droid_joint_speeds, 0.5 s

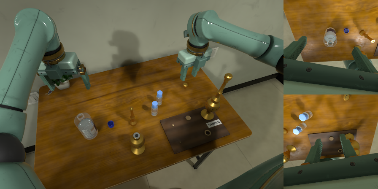R joints 78 30 -63 95 121 -134 104, 531 -155 201, 0 1 -100, 5 -100 -1, 44. L joints 86 34 -56 74 126 -143 67, 601 275 262, 0 0 -100, -36 -93 0, 110. Torso joints 258. Camera 169 181 678, 57 -22 -79, -38 -92 -2

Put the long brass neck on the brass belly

[-0.01, 0.03, 0.02, -0.01, -0.01, 0.00, -0.06, 0.60, 0.00, 0.00, 0.00, 0.00, 0.00, 0.00, 0.00, 0.00, 0.000]
